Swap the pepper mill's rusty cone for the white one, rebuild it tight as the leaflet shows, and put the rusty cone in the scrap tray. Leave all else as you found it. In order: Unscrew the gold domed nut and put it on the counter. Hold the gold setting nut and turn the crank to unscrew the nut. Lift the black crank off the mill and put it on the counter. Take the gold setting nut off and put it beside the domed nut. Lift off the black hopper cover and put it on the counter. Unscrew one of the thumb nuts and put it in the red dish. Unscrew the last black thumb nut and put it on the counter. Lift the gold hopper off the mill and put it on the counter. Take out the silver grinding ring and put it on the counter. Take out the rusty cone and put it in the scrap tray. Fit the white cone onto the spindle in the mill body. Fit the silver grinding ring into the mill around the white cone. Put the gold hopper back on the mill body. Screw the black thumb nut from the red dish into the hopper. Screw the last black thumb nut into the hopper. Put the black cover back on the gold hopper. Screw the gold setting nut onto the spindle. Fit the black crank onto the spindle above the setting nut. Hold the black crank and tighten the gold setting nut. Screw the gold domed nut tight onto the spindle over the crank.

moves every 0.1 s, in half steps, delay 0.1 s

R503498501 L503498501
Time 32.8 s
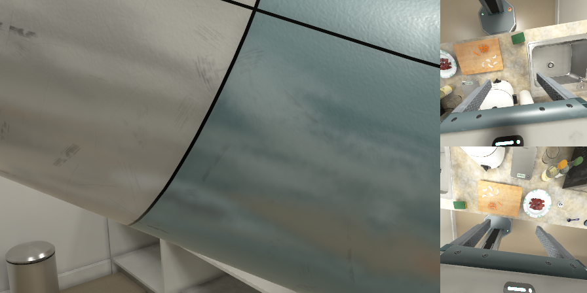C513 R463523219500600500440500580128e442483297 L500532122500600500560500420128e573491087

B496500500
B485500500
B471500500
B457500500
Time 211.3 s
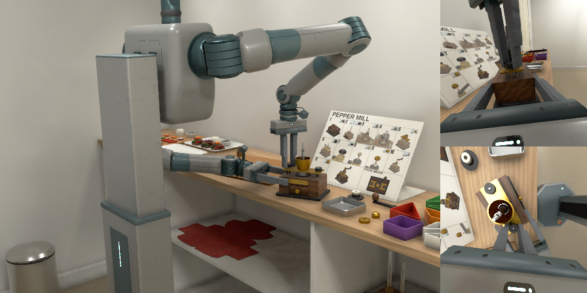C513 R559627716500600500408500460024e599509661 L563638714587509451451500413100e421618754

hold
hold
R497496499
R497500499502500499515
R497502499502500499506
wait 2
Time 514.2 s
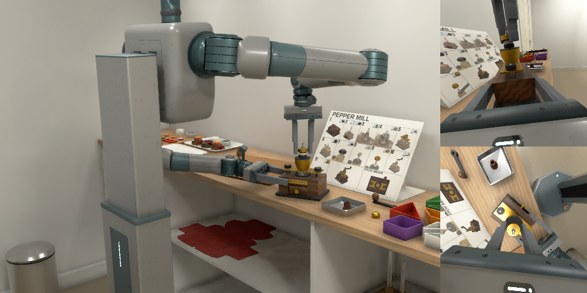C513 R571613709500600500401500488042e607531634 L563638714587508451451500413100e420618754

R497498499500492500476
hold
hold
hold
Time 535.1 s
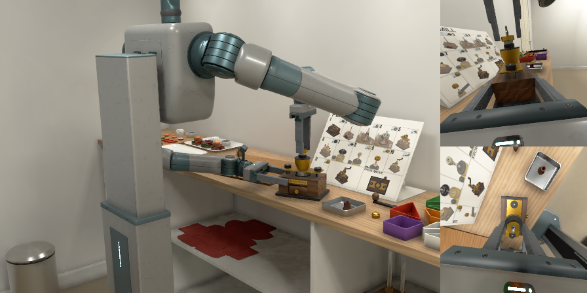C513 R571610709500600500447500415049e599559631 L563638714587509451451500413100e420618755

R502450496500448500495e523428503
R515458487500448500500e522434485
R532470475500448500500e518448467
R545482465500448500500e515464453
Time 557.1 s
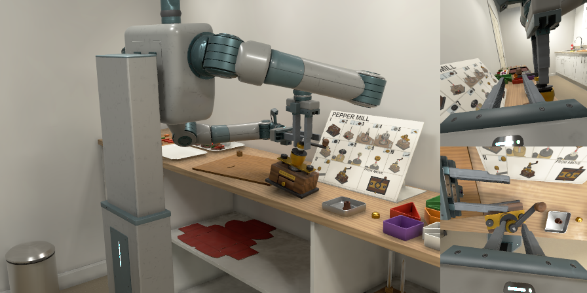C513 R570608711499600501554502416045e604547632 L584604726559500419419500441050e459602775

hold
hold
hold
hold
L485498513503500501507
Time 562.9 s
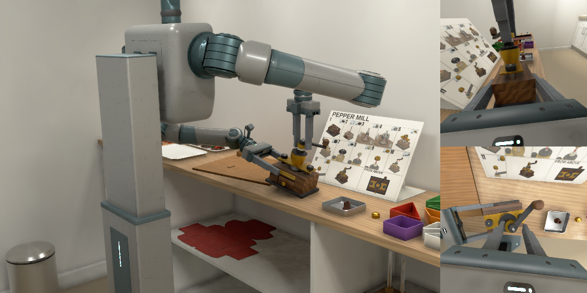C513 R571608710499600501554501416049e604547631 L559632723570534437433500426100e429598786

hold
R501500497
R499500498499502498504
R499498498
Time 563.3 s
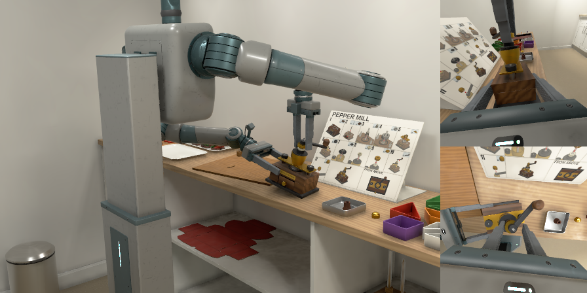C513 R571609710500600501554501416049e604547631 L559631723570535438433500425100e430598787

hold
R496496498500500500500
R496498498500500500503
hold
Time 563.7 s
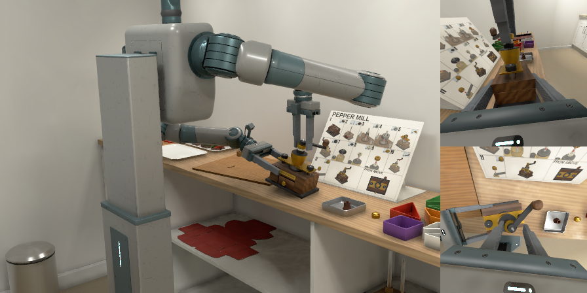C513 R571609710500600500553500415053e604547632 L559631723570535438433500425100e429598787

hold
R499500498
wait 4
R498498497
hold
hold
R498484497500500500504
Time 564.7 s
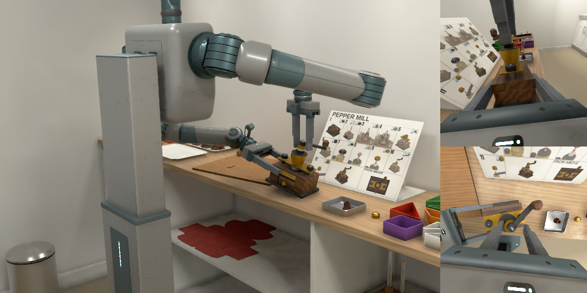C513 R571609710500600500553500415056e604547632 L559631723570535438433500425100e429598787

R498468497
R498456497
R499452498
R499450498
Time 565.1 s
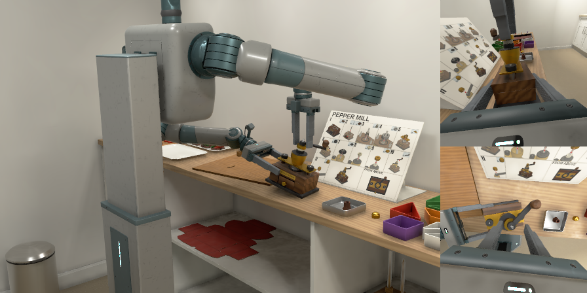C513 R571605710500600500553500415060e604545632 L559631723570535438433500425100e429598787

R498452497
R496464498 L502494499501498497500
L500496500497498495500
L498498501496498493500
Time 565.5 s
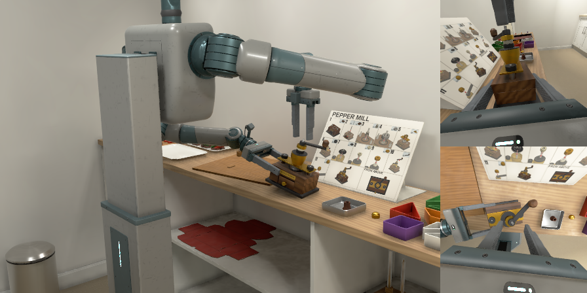C513 R571598710500600500553500415060e605541633 L559631723570534438433500425100e429598787

L498500501495498491500
L498500501495498491500
L499500498495496491500
L499498498495496491500
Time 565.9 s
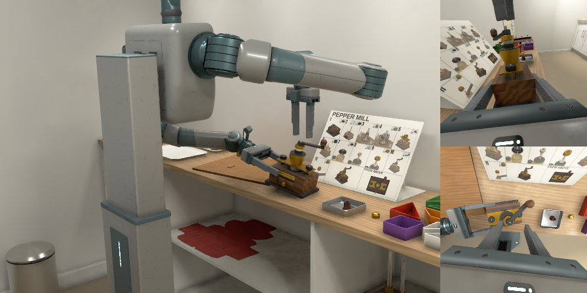C513 R571597710500600500553500415060e605541633 L558633724571529436433500425100e427601784

L499498498495496491500
L501498497495496491500
L502498496496496493500
L502498495496496493500
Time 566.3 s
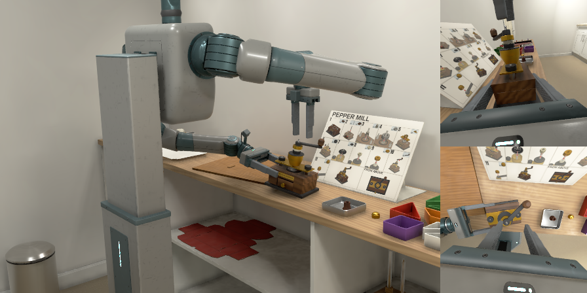C513 R571597710500600500553500415060e605541633 L557634724573524436434500425100e425604780

L503498494496496493500
L505498493496494493500
R500498496 L505498493
L508498493496496493500
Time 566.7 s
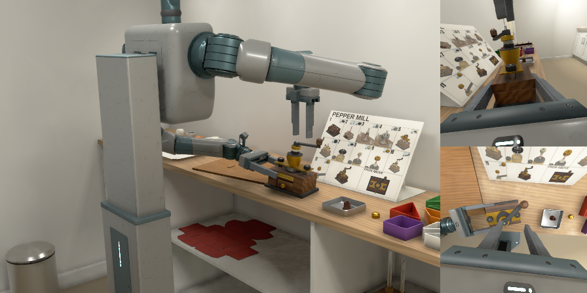C513 R571597710500600500553500415060e605541633 L557635724574521436434500425100e423606776

L508498493496496493500
L508498493496496493500
L508496491496494493500
L511494487
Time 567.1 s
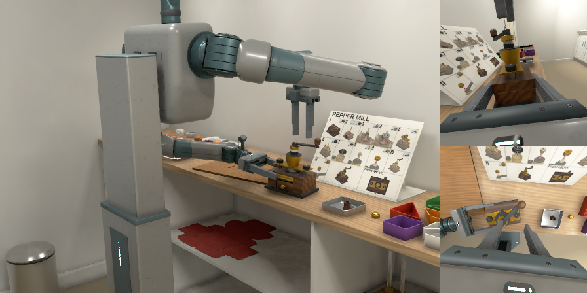C513 R571597710500600500553500415060e605541633 L556636725575517436435500424100e422609772

L513494483500492496500
L517492481500492496500
L516492479500492496500
L514492480500492496500
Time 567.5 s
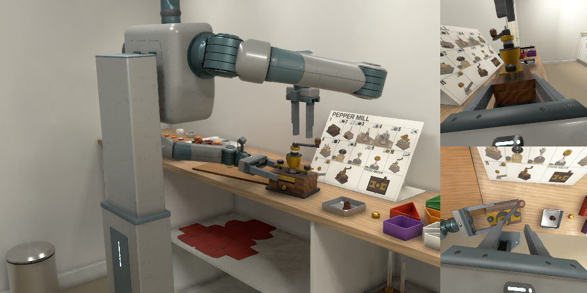C513 R571597710500600500553500415060e605541633 L557636723577515438437500422100e421611770

L512492481501492497500
L511492480501492497500
L511492480500492496500
L515490478
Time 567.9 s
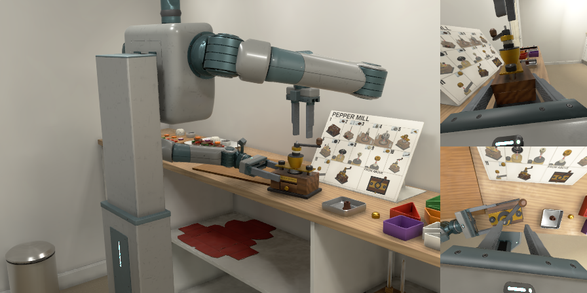C513 R571597710500600500553500415060e605541633 L558637722579514441440500420100e421612767

L516490479501494497500
L516490479501494497500
L514490480501494497500
L512490481500494496500
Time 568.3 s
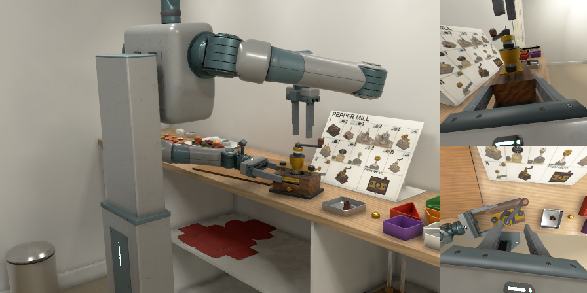C513 R571597710500600500553500415060e605541633 L560637720582514444443500418100e421613766

L512490481501494497500
L512490481500494496500
L513490479501494497500
L513490479500492496500
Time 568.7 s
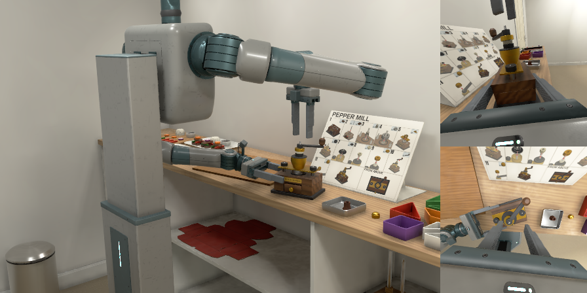C513 R571597710500600500553500415060e605541633 L560637718583514446446500416100e421613765

L513490479501494497500
L513490479501494497500e513504495
L514490480500494496500e513504490
L514490480500494496500e512506489
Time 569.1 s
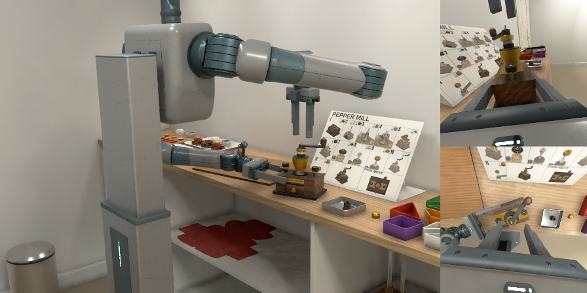C513 R571597710500600500553500415060e605541633 L562637716585514450449500414100e422614764

L514488480500494496500
hold
hold
hold
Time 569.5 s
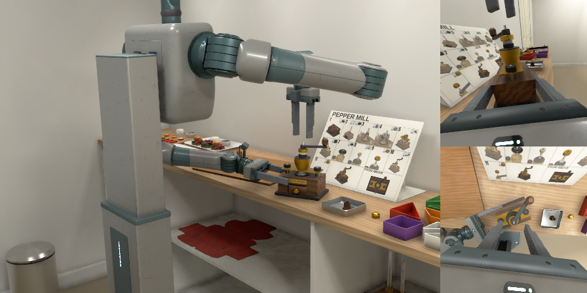C513 R571597710500600500553500415060e605541633 L563637714587513452452500412100e422614764

hold
hold
L504490491500500496500
L504494491
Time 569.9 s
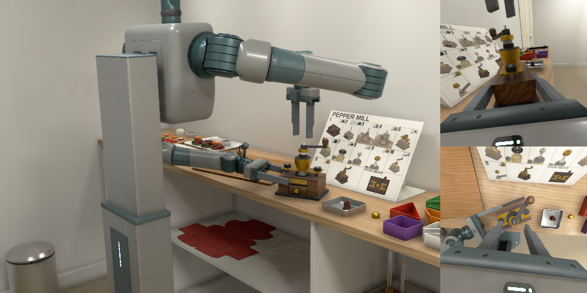C513 R571597710500600500553500415060e605541633 L563637714587513452452500412100e423614764

L502496492499500494500
L502496492
L501498493499500494500
L501500493
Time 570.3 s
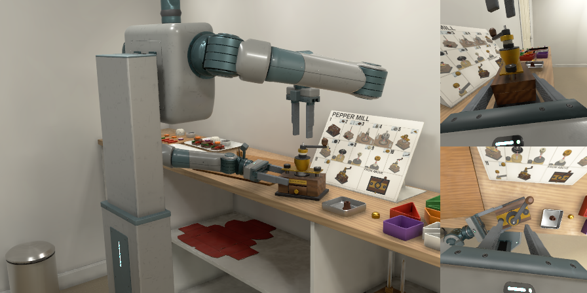C513 R571597710500600500553500415060e605541633 L563638714587512452452500412100e422615761

L499502494499500494500
L499504494499500494500
hold
hold
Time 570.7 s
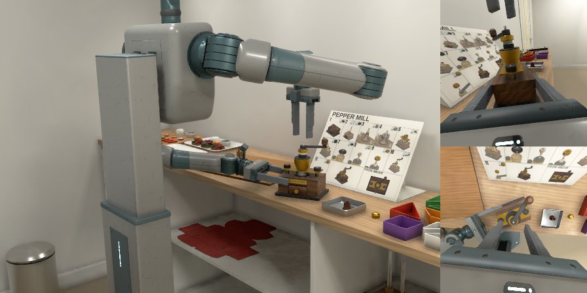C513 R571597710500600500553500415060e605541633 L563638714587510452452500412099e421616759

hold
hold
L499506494501500497528
hold
hold
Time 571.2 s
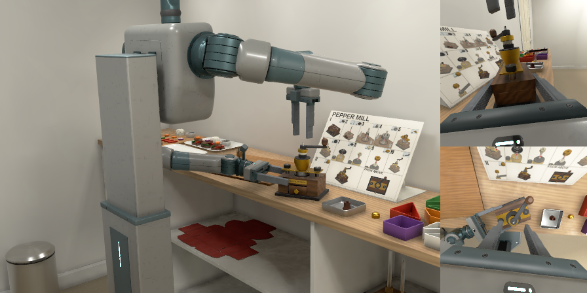C513 R571597710500600500553500415060e605541633 L563638714587509452452500412103e421617757

hold
L494496501
L489484504
L482468508
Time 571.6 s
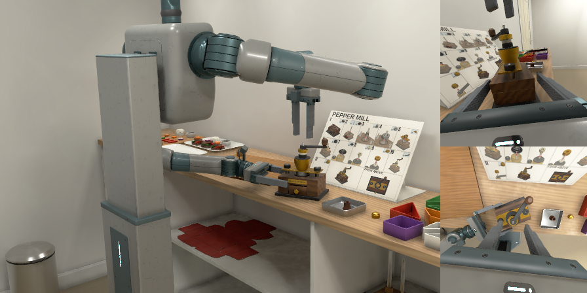C513 R571597710500600500553500415060e605541633 L563638714587509452452501412128e421618755

L476458511
L473450513
L473428513499504498500
L470406512499508498500
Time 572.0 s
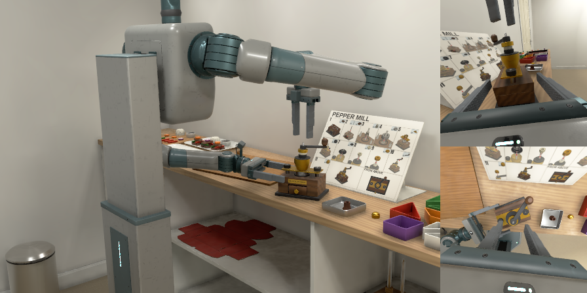C513 R571597710500600500553500415060e605541633 L560633715587509452452501412128e418615761

L469386511498510497500
L476382514498512497479
L505402520498518497500
L538426527496526498475
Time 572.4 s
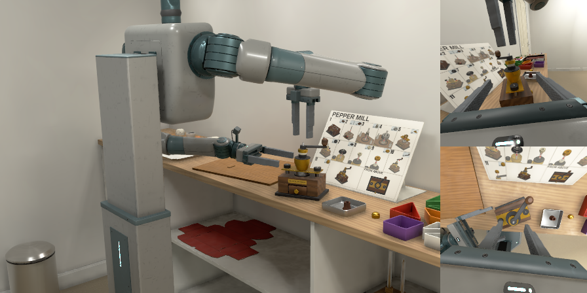C513 R571597710500600500553500415060e605541633 L557620717586508449449501414125e417605777

L564448533495530496500
L578456536494532494479
L580462540494532494500
L579464538494532494491
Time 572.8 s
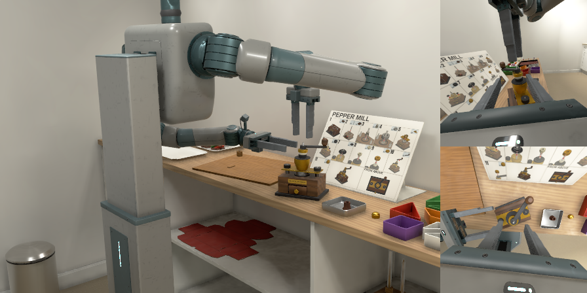C513 R571597710500600500553500415060e605541633 L564609723577506437437500423064e428604780

L573472519497530495500
L566480495497526495491
L561488474498522497500
L559492467498518497500
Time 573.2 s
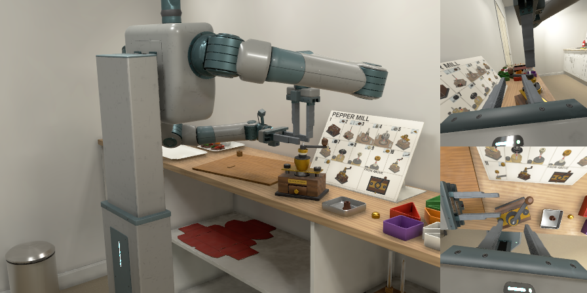C513 R571597710500600500553500415060e605541633 L575605727567502426426500433046e446603778

L557494454499512498500e587488479
L551496448
L535498457
hold
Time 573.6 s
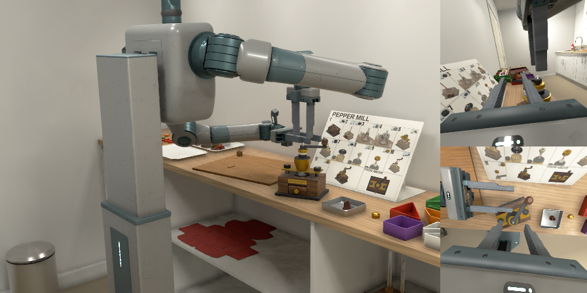C513 R571597710500600500553500415060e605540633 L585603720559499419419501441046e460602774

L505498488
hold
hold
hold
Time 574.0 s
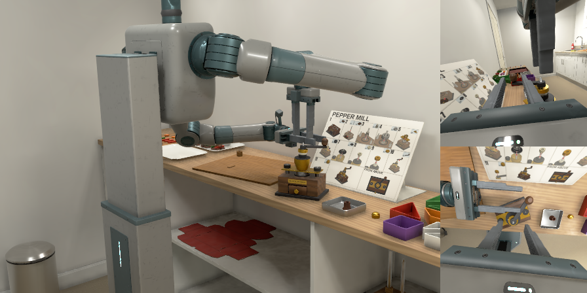C513 R571597710500600500553500415060e605541633 L588604717559500419419501441046e462602773

hold
hold
L496498500
L495498503
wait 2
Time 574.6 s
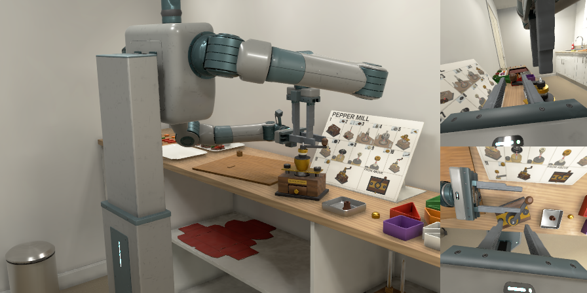C513 R571597710500600500553500415060e605541633 L588604717559500419419501441046e462602773

hold
hold
L508496486
L519494473
L527494462
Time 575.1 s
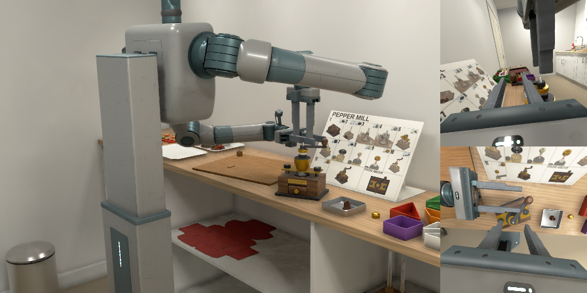C513 R571597710500600500553500415060e605541633 L588604717559500419419501441046e462602773

L529494458
L529496458
L527494462
L520494470
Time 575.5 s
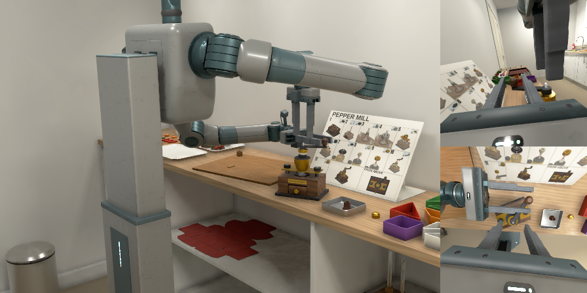C513 R571597710500600500553500415060e605541633 L593603710559500419419501441046e467602770

hold
hold
L499498498500500500463
hold
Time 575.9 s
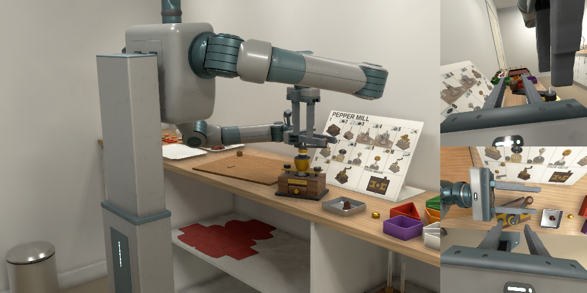C513 R571597710500600500553500415060e605541633 L595603708559500419419501441045e470602768

hold
hold
hold
hold
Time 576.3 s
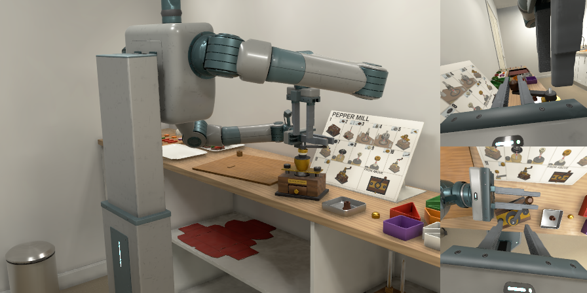C513 R571597710500600500553500415060e605541633 L595603708559500419419500441022e470602768

hold
hold
R497500499500490500486 L494496506
R498500501500480500500 L491496512
R498502501500472500500 L488494516
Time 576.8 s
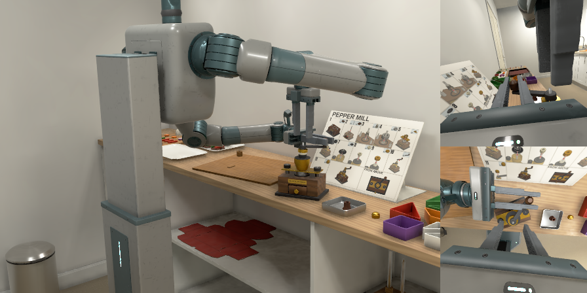C513 R571597710500600500555500417046e605541633 L595603708559500419419501441022e470602768

R498500501500468500500 L488494519
R497502502500466500500e501492502 L486494520
R497502502500466500500 L487496521
R497502502500468500500 L485496522
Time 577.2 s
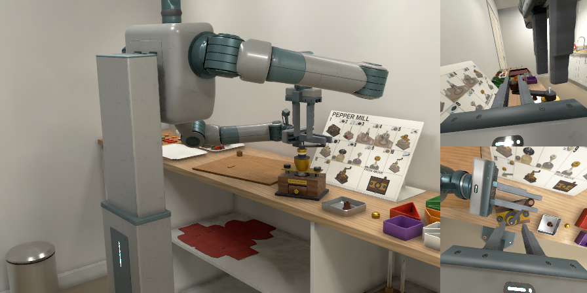C513 R571598710500600500569500427046e605540633 L594602710560500420420500440022e468602769

R496502500500468500500 L486496524
R497500499500468500500 L484496525
R496500500500468500500 L484496525
hold
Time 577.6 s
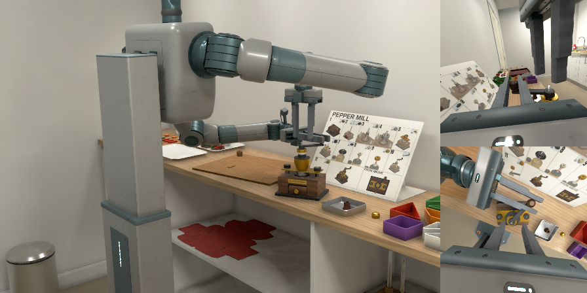C513 R571598710499600500580500440046e605539633 L593601713560500420420500440022e467601771

L488498511
R498498501501494497500
hold
R497498499
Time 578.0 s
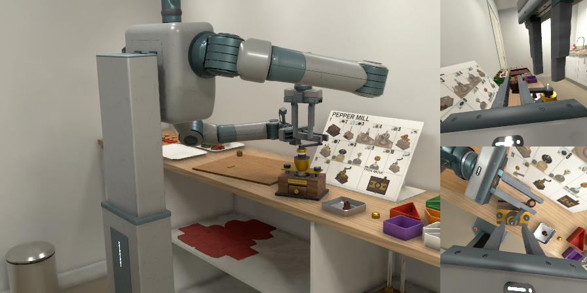C513 R571599710500600500585500447046e605539633 L592601715560500420420501440022e466601772

R497498499500500500500
hold
hold
R497506502500504500505 L497500502
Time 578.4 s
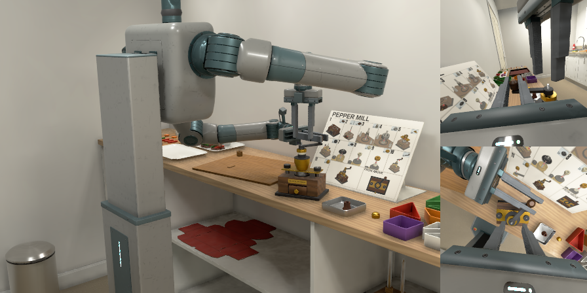C513 R571599710500600500585500447046e605539633 L592601715560500420420501440022e466601772

R493514504500508500500
R494522506500510500497
R494526506500510500500
R495528503500510500500
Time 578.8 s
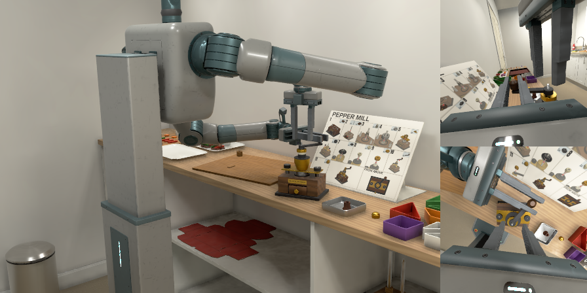C513 R571601711500600500583500444048e605540633 L592601715560500420420500440022e466601772

R496530500500510500500
R496530500500512500500
R496530500500512500500
R496522500
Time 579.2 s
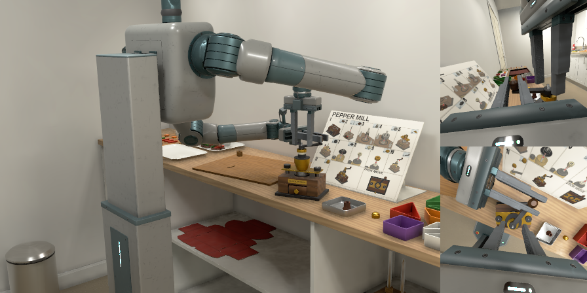C513 R570606711500600500579500439048e604543633 L592601715560500420420500440022e466601772

hold
hold
hold
hold
hold
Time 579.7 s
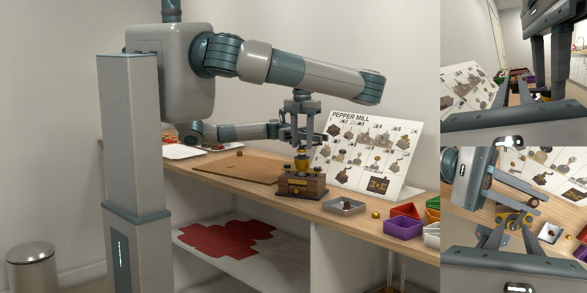C513 R570608711500600500578500437048e604545633 L592601715560500420420500440022e466601772

hold
R498498501
R497498502
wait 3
R498504501
R497510499
R497518499
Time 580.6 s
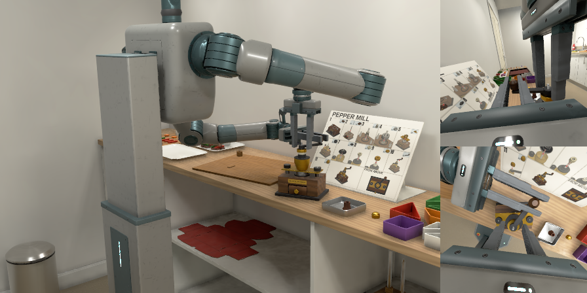C513 R570608711500600500578500437048e604545634 L592601715560500420420500440022e466601772

R497520499
R498520501
R498518501
R498512501
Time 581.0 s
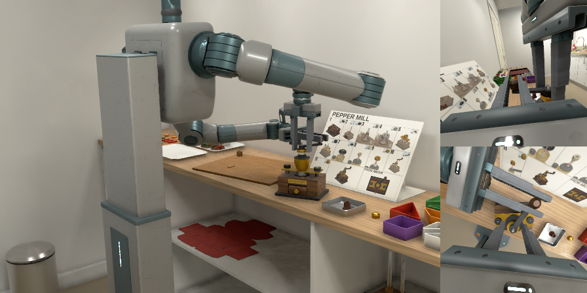C513 R570611711500600500578500437048e603547633 L592601715560500420420500440022e466601772

hold
hold
R497500499500500500470
hold
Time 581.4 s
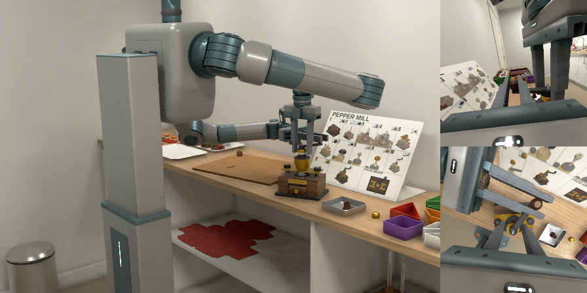C513 R570613711500600500578500437048e603548633 L592601715560500420420500440022e466601772

hold
hold
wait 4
R497498499500516500500
R497500499500532500500
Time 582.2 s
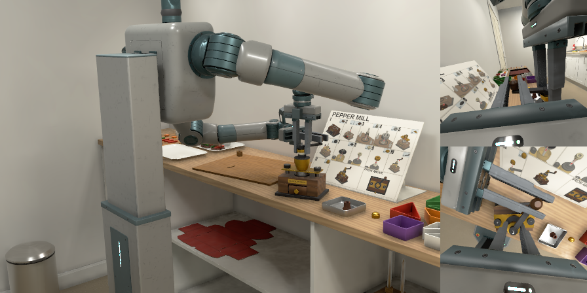C513 R570613711500600500578500437033e603548633 L592601715560500420420500440022e466601772

R497500499500546500500
R497500499500552500500
R497500499500554500500e498508501
R497500499500552500500
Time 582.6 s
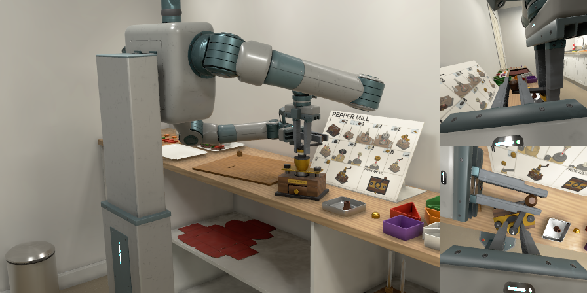C513 R570613711500600500567500426033e603549633 L592601715559500420420500441022e466601772

R497500499500538500500
hold
hold
hold
